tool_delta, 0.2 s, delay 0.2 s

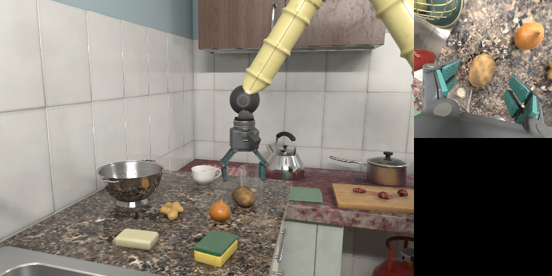R 109 300 999, 0 100 0, -100 0 -3, 99. Camera 388, 0 18 98, 100 0 0

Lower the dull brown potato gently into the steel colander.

R499500503500499500500
